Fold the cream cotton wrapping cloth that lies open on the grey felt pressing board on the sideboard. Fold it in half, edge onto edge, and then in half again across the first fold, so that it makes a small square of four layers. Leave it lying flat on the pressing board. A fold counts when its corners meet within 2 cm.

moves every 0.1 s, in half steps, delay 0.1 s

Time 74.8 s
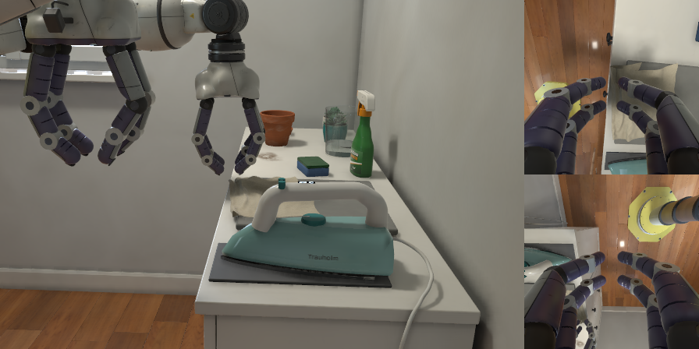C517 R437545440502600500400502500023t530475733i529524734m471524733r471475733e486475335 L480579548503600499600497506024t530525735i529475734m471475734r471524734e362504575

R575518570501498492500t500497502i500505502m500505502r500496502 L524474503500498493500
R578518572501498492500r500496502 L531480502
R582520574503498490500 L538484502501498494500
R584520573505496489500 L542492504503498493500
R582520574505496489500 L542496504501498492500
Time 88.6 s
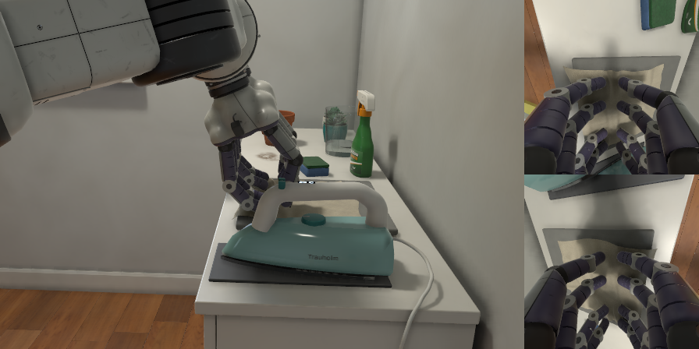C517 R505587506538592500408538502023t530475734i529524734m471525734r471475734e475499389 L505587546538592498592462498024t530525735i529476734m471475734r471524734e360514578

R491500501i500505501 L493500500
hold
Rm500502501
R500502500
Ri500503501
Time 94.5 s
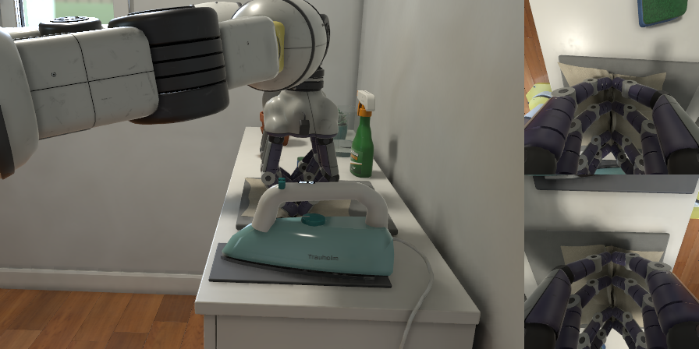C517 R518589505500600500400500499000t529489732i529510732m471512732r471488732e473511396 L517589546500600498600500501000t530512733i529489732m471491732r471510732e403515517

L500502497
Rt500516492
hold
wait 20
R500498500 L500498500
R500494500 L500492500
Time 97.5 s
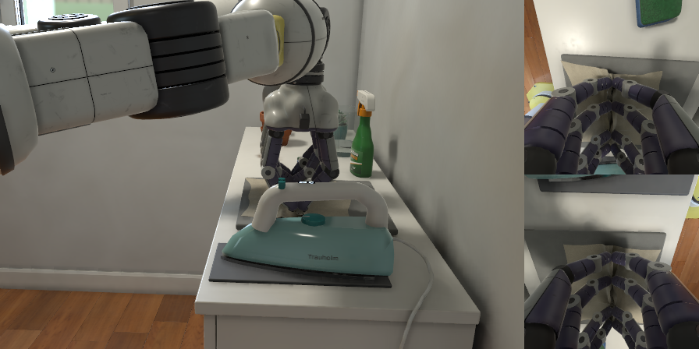C517 R518586505500600500400500499000t529489732i529510732m471512732r471488732e473509396 L517586545500600498600500501000t530512733i529489732m471491732r471510732e404513514

Le498496504
L500500500
hold
hold
hold
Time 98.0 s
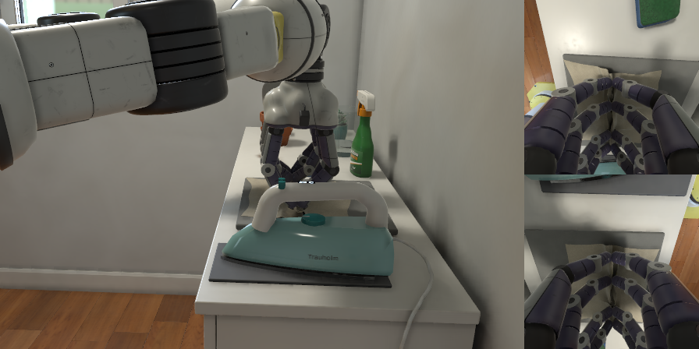C517 R518585505500600500400500499000t529489732i529510732m471512732r471488732e472508397 L517585545500600498600500501000t530512733i529489732m471491732r471510732e404512514

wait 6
Le494500519
Le494500519
Le494500519
Le494500519
Le494500519
Le494500519
Le494500519
Le494500519
Le494500519
R500496500 L500496500e492500520
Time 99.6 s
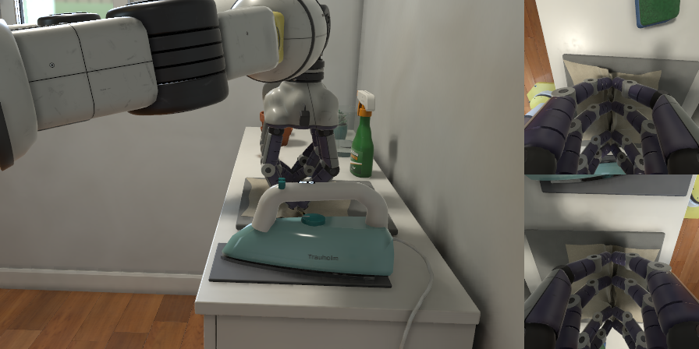C517 R518585505500600500400500499000t529489732i529510732m471512732r471488732e472508396 L517585545500600498600500501000t530512733i529489732m471491732r471510732e404512514

R500490500 L498490501e491498521
R498480501 L497480502e499492496
R497474500 L496474498e508484470
R497474500 L498472497
R497476500 L497476500
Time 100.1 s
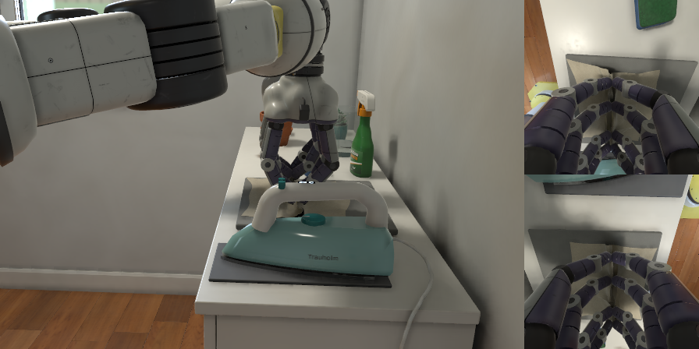C517 R517581505500600500400500499000t529489732i529511732m471512732r471488732e472507397 L516581545500600498600500501000t530512733i529489732m471491732r471510732e404511514

R496488501 L498486501
L500496500e497500507
hold
hold
hold
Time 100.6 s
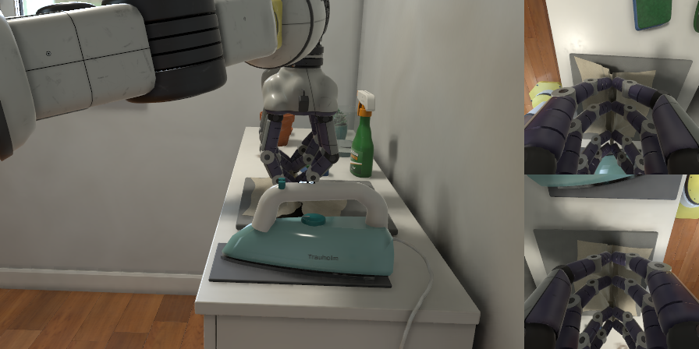C517 R517578505500600500400500499000t529489732i529511732m471512732r471488732e472505397 L516578545500600498600500501000t530512733i529489732m471491732r471510732e404509514

hold
hold
L500500500
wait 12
R500508500 L500508500
R500516500 L503516500
R498524501 L503524500
R497526500 L503526500
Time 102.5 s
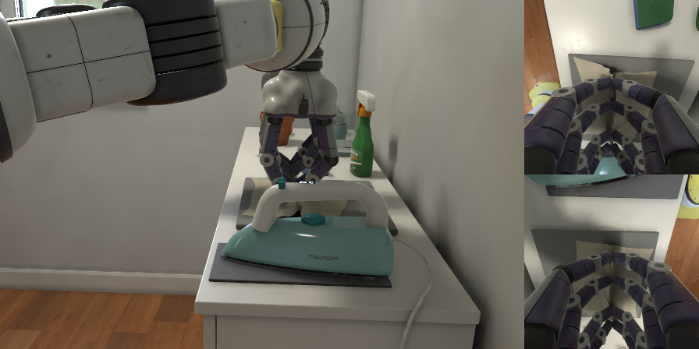C517 R517580505500600500400500499000t529489732i529511732m471512732r471488732e472506396 L516580545500600498600500501000t530512733i529489732m471491732r471510732e404510514

R497520500 L503522500
R499514498t500516493 L503516500r500477489
R500506500t500509496i500484493m500484493r500516493 Lt500490495i500515493m500514493r500485493
R498502501t500496500i500502499m500501499r500500499 Lt500503499i500498499m500497499r500502499
Rt500486502i500514502m500513502r500488502 Lt500512502i500486503m500485503r500514503e499502508
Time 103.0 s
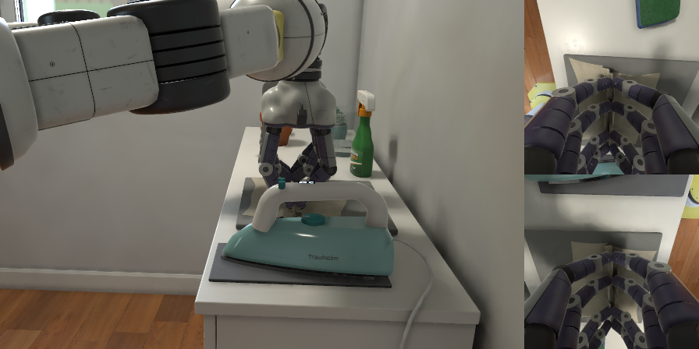C517 R517584505500600500400500499000t529489732i529511733m471512732r471488732e473508396 L517584545500600498600500501000t530513733i529489732m471490732r471510732e404512514

Rt500485502i500516502m500515503r500486503 Lt500514502i500484503m500484503r500515503
Rm500514503r500486503 Li500485504
Rt500497500i500506501m500506501r500494501 Lt500504501i500494501r500506501
Rm500501500r500499500 Li500499500
Rt500501500 Lt500499500
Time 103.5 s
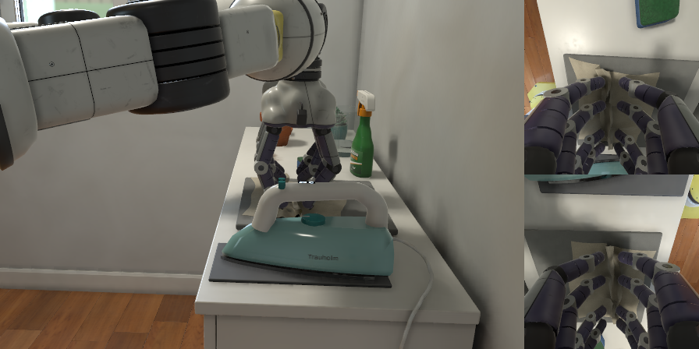C517 R516584505500600500400500499026t529474734i529526734m471527734r471474734e473508396 L517584545500600498600500501027t530527735i529474735m471474734r471525735e404512515

hold
L500500500
hold
hold
R497500500500502500500t500494500i500506500m500506500r500494500 L497500500500502500500t500506500i500494500m500494500r500506500e495508528
R497500500500504500500t500493500 L494500499500504500500e484514556
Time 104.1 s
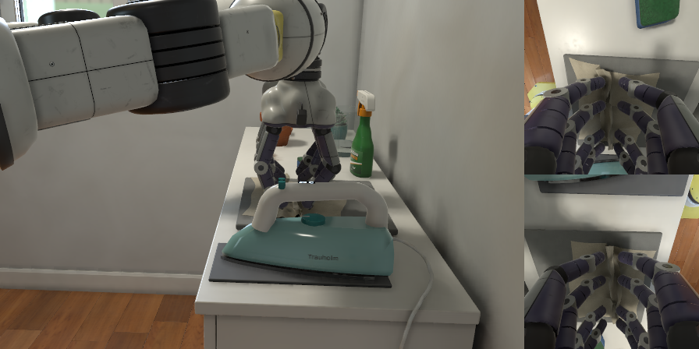C517 R516584505500600500400500499026t529474734i529526734m471526734r471474734e473508396 L517584545500600498600500501026t530526735i529474734m471474734r471526735e404512515

R496500501500504500500t500489500i500510500m500510500r500489500 L492500503500506500500t500511500i500489500m500489500r500511500e482516554
R496500501500504500500t500495500i500505500m500505500r500495500 L491502501t500505500i500495500m500495500r500505500e484512543
R497502500500506500500t500492500i500509500m500509500r500491500 L492504499497504500500t500509500i500490500m500490500r500510500
R497506500m500506500 L491508501497504500500
R497512500 L493512500497504500500
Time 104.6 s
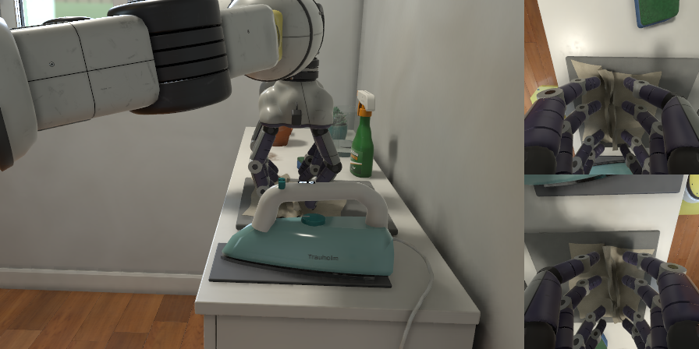C517 R515585505501600500400501504050t529462734i529537734m471538734r471462734e473508395 L515584545500600500600500497051t530539735i529462735m471462735r471538735e400516527

R500516500 L497514500i500498500
R502516499 L499516498
R502514499 L500514500
R500510500 L500512500
R498508501t500496500i500504500m500505500r500496500 L500508500t500504500i500496500m500496500r500504500
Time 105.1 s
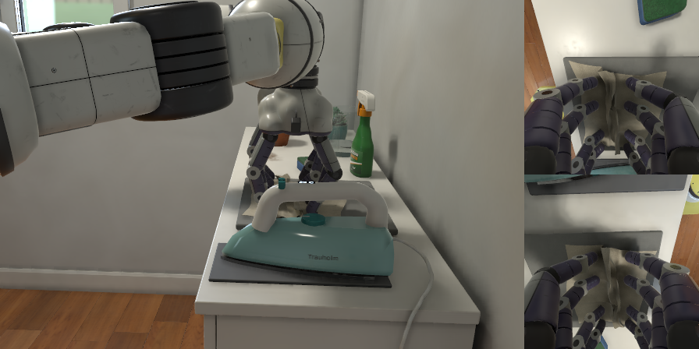C517 R515588505500600500400500504056t529459734i529541734m471541734r471459735e474510395 L514588545500600499600500496058t530542735i529458735m471458735r471542735e398519531

L496506501
R496504501t500494500i500507500m500507500r500494500 L493502500t500505500i500494500m500495500r500505500
R493504500t500494500i500510500m500509500r500491500 L491502501t500505500i500493500m500495500r500505500
R493504500t500495500i500511500m500510500r500490500 L493502500t500505500i500490501m500495500r500505500
R494504499t500493500i500514500m500513500r500488500 L491502501t500505500i500489501m500494500r500506500
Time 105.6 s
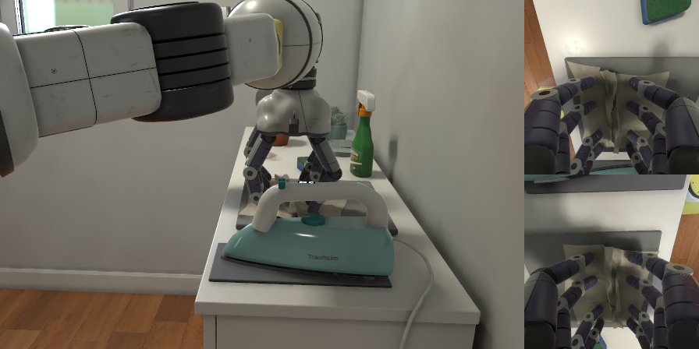C517 R514589505500600500400500503070t529452735i529547734m471548734r471452734e474510394 L513589545500600499600500496069t530548735i529453734m471452735r471548735e397520534

Ri500512501m500512501r500489500 L491502501t500505500i500489501m500493500r500505500
R494504499t500493500i500514500m500514500r500487500 L491502501t500506500i500487500m500492500r500506500
R493504500t500493500i500513500m500512500r500488500 L491502501t500505500i500487500r500505500
R493504500t500492500i500514500m500513500r500495500 L491502501t500506500i500486500m500494500r500507500
R493504500t500492500i500512500m500512500r500495500 L491502501t500506500i500488500m500495500r500506500
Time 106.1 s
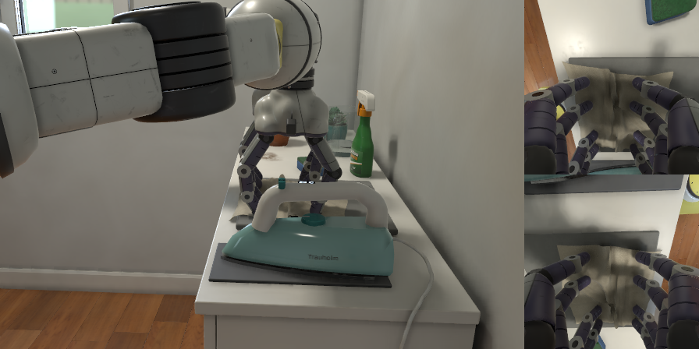C517 R513589505500600500400500504097t529442734i529564734m471564734r471436734e475510393 L511589545500600499600500496091t530556735i529439734m471443735r471556735e394521539

R496504501t500493500i500511500m500511500r500495500 L492502499t500507500i500489500m500494500r500507500
R494504502t500492500i500511500m500511500r500494500 L490502500t500506500i500491500m500494500r500506500
R493504500t500493500i500509500m500509500r500493501 L491502501t500506500i500491500m500493500r500507500
R493504500t500492500i500509500m500509500r500490501 L492502503t500506500i500492500m500493500r500507500
R494504499t500494500i500507500m500508500r500489500 L493502500t500506500i500493500m500492500r500507500
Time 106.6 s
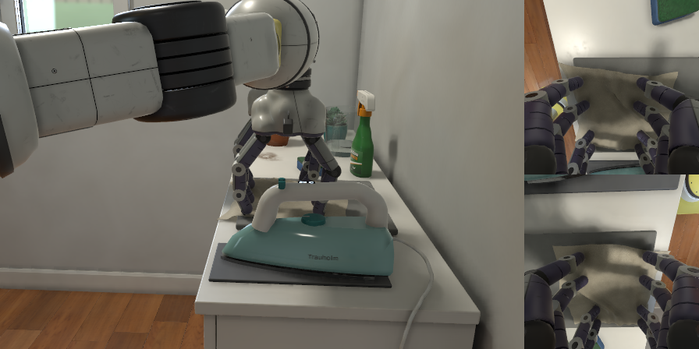C517 R512589505500600500400500504123t529430734i529579734m471579734r471430734e475510393 L509589546500600499600500496114t530566735i529426734m471435734r471565735e392522543

R494504499i500504500m500504500r500489500 L493502500
R497504500t500498500i500502501m500501500r500491500 Li500498500m500497500
Ri500500501m500498500r500499500 Li500505500
Ri500498501m500495500 L500502500i500507500
Ri500497500m500493500r500502500 Li500507500
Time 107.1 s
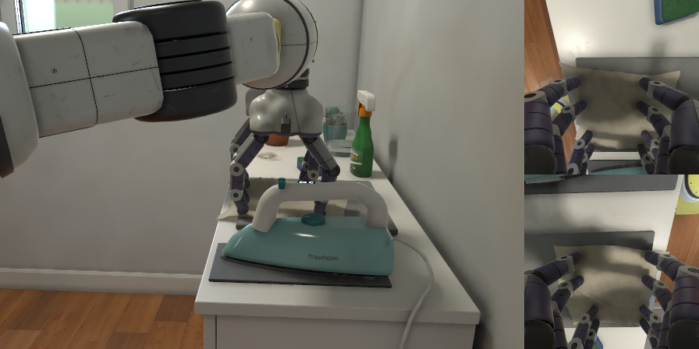C517 R511589505500600500400500503131t529425735i529582735m471583734r471421735e475510393 L507589546500600498600500496121t530571735i529424734m471430734r471570735e391523545

R498504501500502500500i500496500m500494500r500502500 Lm500498500
Ri500495500r500503500 Li500505501
R500504500i500495500r500504500 Li500506501
Ri500494500r500504500 Lm500500501
Rr500504500 Li500507500m500501500
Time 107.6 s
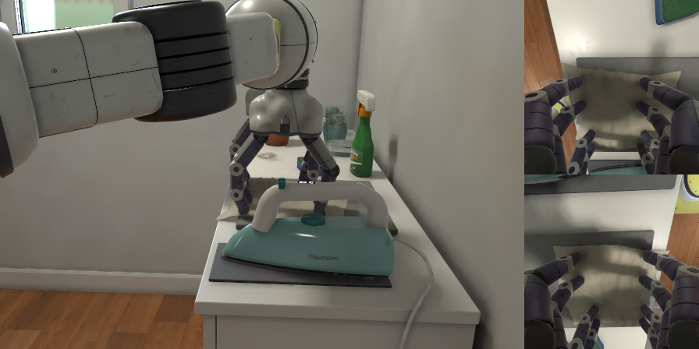C517 R511589505500600500400500504128t529425735i529579734m471576734r471423734e475510393 L507589546500600499600500496119t530571735i529426735m471428734r471571735e391523545

Ri500495500 Li500507500m500501500
Ri500496501 Li500508500
Ri500496501r500503501
hold
Rm500499500
R500502500 L500500500i500502500
R500496500r500502500 L500494500
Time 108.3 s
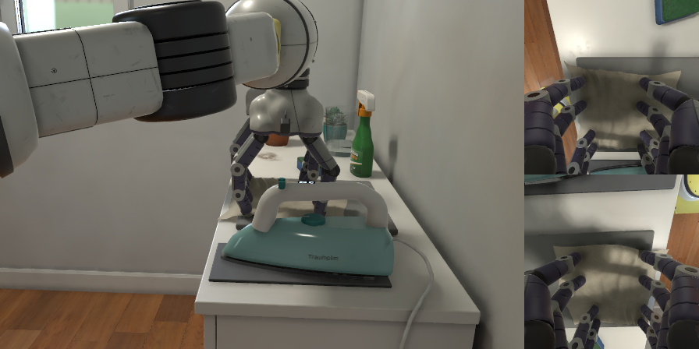C517 R511588505500600500400500505124t529425735i529575735m471576734r471425735e475510393 L507589546500600499600500496114t530571735i529431734m471429735r471571735e391523544

R500492500t500508500i500491500m500491501r500508500 L503488500t500492500i500509500m500508500r500492500
R500488500t500512500i500488499m500487500r500511499 L507484500t500488500i500512500m500512500r500488500
R502488499t500512500i500489499m500488500r500511499 L510488497500502500500t500488500i500512500m500512500r500488500
R504492499500502500500t500511500i500488500m500488500r500512500 L515494497t500488500i500512500m500512500r500488500
R507498500t500511500i500488500m500488500r500512500 L519498496500502500500t500488500i500512500m500512500r500488500
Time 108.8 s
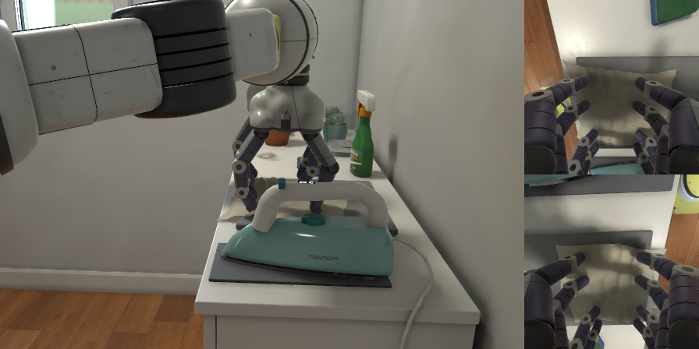C517 R511586505500600500400500504102t529435735i529563734m471565734r471436734e475508393 L508586545500600498600500495092t530560735i529443735m471439735r471561735e392521543

R507500500500502500500t500512500i500488500m500488500r500512500 L520498498t500488500i500511500m500512500r500488500
R504500499500502500500t500512500i500488500m500488500r500512500 L522500496502502499500t500495500i500505500m500511500r500489500
R504500499t500501500i500499500m500499500r500501500 L522500496t500495500i500503500m500505500r500494500
R504500499500502500500t500506499i500490499m500490499r500510499 L519500496504502499500t500498499i500503499r500498499
R504500499t500505500i500496500m500495500r500505500 L518500497504502499500t500493498i500509498m500506498r500493498
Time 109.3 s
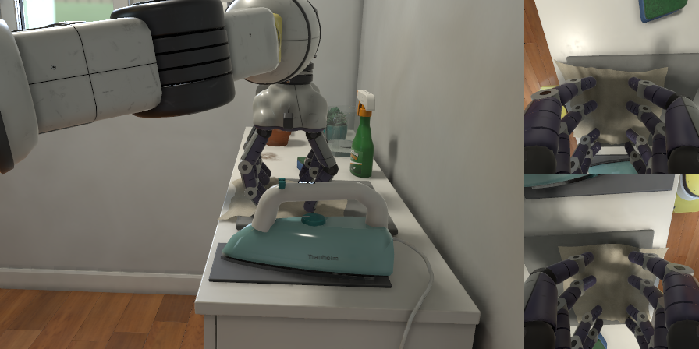C517 R512586505500600500400500506071t529451735i529548734m471550735r471451734e474508394 L513586545500600497600500494066t530547735i529455735m471455735r471545735e398518531

R504500499t500505500m500495500r500505500 L513500498t500499500i500502500m500502500r500498500
R503500500500502497500i500498500m500498500r500502500 Lt500496500i500505499m500507499r500493499
R500502500t500509498i500486497m500486497r500514497 L504500502t500502501i500496501m500498501r500502501
R500508500t500501500i500498500m500498500r500502500 L502508503
R502512499i500503501m500502501r500498501 L503512500
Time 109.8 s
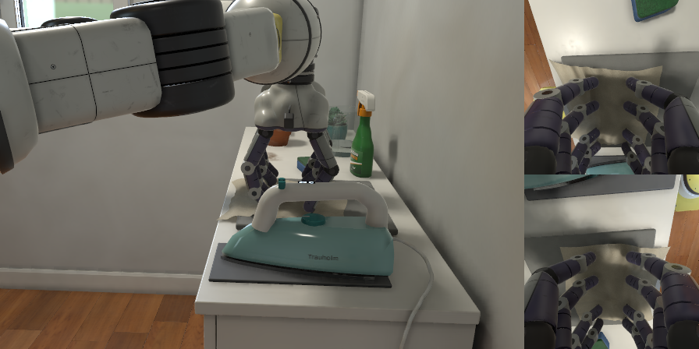C517 R513586505500600500400500508058t529457734i529541734m471542734r471459734e474508394 L516586544500600498600500493055t530541734i529460734m471460734r471540734e401516523

R500512500m500507502 L501512502
R500508500 L500508500r500501500
R500506500m500501500 L500506500
R500506500r500499500 L500506500
hold
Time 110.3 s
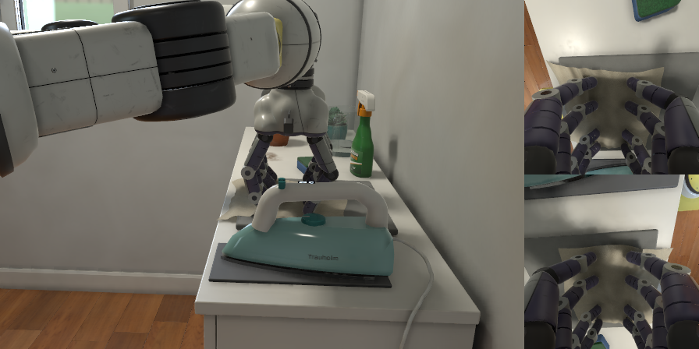C517 R513588505500600500400500508061t529457734i529543735m471543735r471457735e475510393 L516588544500600499600500493061t530543734i529457734m471457735r471543734e401517524

Ri500501500
hold
Ri500502500r500499500 Li500499501
Rt500504500i500496500m500496500r500505500 Lt500496500i500504500m500505500r500495500
hold
Rt500505500m500496500 Lt500496500i500505500m500505500r500495500
Rt500504500i500496500m500496500r500505500 Lt500496500i500504500m500505500r500495500
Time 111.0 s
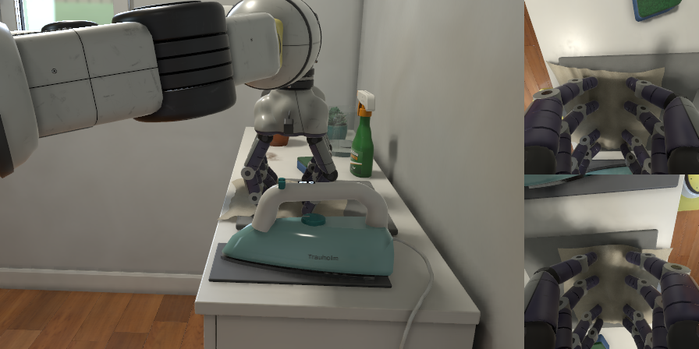C517 R513588505500600500400500508056t529459734i529541734m471541734r471459734e475510393 L516589544500600499600500493056t530541734i529459734m471460735r471540734e401517524

Rt500504500i500496500m500496500r500505500 Lt500496500i500504500m500505500r500495500
Rt500504500i500496500m500496500 Lt500496500i500504500m500505500r500495500
Rt500504500i500496500m500496500r500505500 Lt500496500i500504500m500505500r500495500
Rt500504500i500496500m500496500r500505500 Lt500496500i500504500m500505500r500495500
Rt500504500i500496500m500496500r500505500 Lt500496500i500504500m500505500r500495500
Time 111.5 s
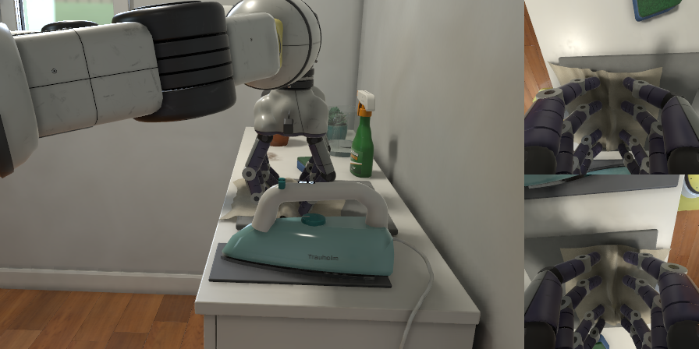C517 R513589505500600500400500508045t529466734i529537734m471537734r471465734e475510393 L516589544500600499600500493046t530535734i529464734m471466735r471534734e401517524

Rt500504500i500496500m500496500r500505500 Lt500496500i500504500m500505500r500495500
Rt500504500i500496500m500496500r500505500 Lt500496500i500504500m500505500r500495500
Rt500504500i500496500m500496500r500505500 Lt500496500i500499500m500505500r500495500
Rt500504500i500501500m500501500r500505500 Lt500496500m500505500r500495500
Rt500504500r500505500 Lt500496500m500505500r500495500
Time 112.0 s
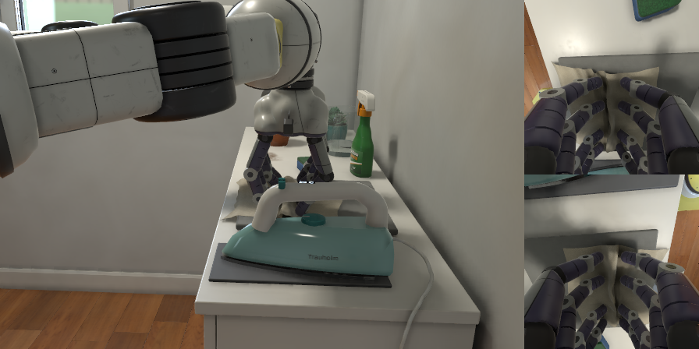C517 R513589505500600500400500508034t529472734i529532734m471532734r471472734e475510393 L516589544500600499600500493035t530529734i529468734m471473735r471526734e401517525

Rt500504500r500505500 Lt500496500m500505500r500495500
Rt500504500r500505500 Lt500496500m500505500r500495500
Rt500504500r500505500 Lt500496500m500505500r500495500
Rt500504500r500505500 Lt500496500m500505500r500495500
Rt500504500r500505500 Lt500496500m500505500r500495500
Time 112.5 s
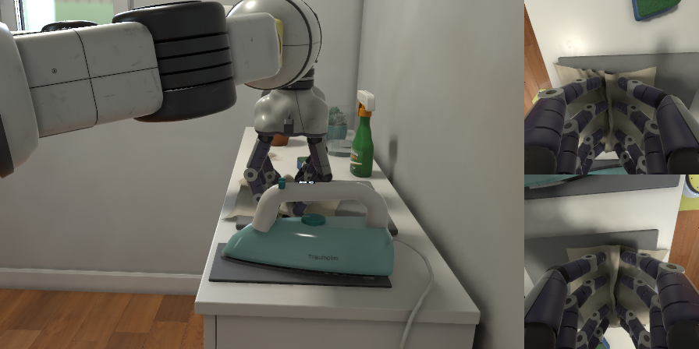C517 R513589505501600500400501508029t529478734i529533734m471533734r471478735e475510393 L516589544500600499600500493031t530523734i529466734m471481735r471519734e401517525

Rt500504500r500505500 Lt500496500m500505500r500495500
Rt500504501r500505500 Lt500496500m500505500r500495500
Rt500504501r500505500 Lt500496500m500506500r500495500
Rt500505500r500505500 Lt500496500m500506499r500495500
Rt500506500r500505500 Lt500496500m500506499r500494499
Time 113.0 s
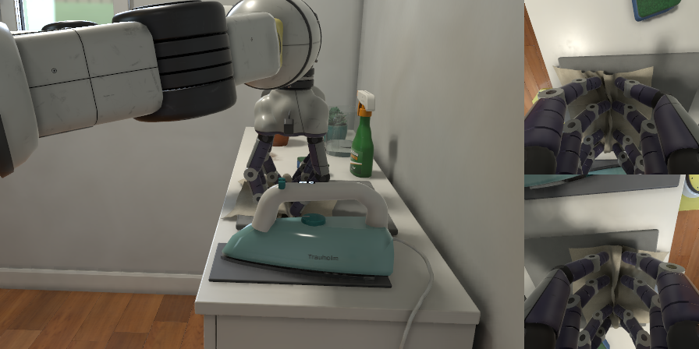C517 R513588505501600500400501508023t529484735i529533734m471533734r471485735e475510393 L516589544500600499600500493025t530517734i529466734m471486735r471512735e401517525

Rt500506500r500505500 Lt500496500m500502499r500497499
Rt500505500r500505500 Lt500496500r500498499
Rt500506500r500505500 Lt500496500
Rt500502499i500499500m500499500r500502499 L502502499500502500500t500496500
Rt500505498i500494499m500494499r500506497 Lt500495500
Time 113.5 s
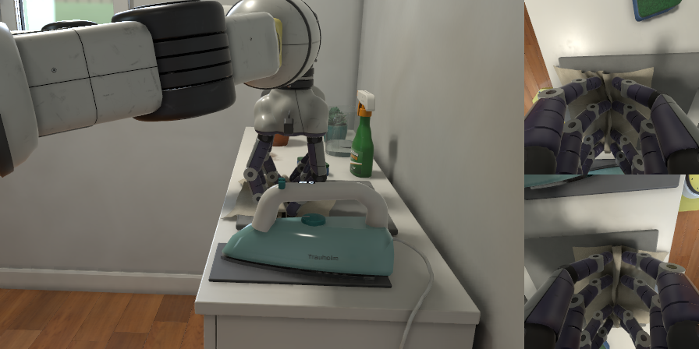C517 R513588505501600500400501508016t529492735i529533734m471533734r471492735e475510393 L516589544500600499600500493019t530511734i529466734m471487735r471512735e401517525

Rt500507497i500489498m500489498r500509496 L500502500500500500500t500495500
Lt500499499i500503500m500505498r500495498
Rm500493498 Lt500497498i500508498m500510496r500490496
Rt500503499i500496499m500495499r500504499 Lt500495497i500511497m500514495r500487495
hold
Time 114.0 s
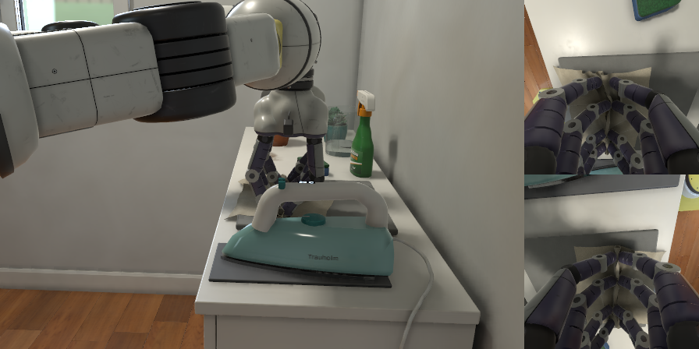C517 R513589505500600500400500508000t529499732i529524733m471525733r471500732e475510393 L516589544500600498600500492012t530506733i529468734m471487735r471512735e401517525

Ri500496499m500495499 Lt500497499i500504499
Rr500505498
Rm500494498
Li500502500r500486495
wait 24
R500496500499500498500 L503498500500500497500
R498488501499498496500 L503490500501500494500
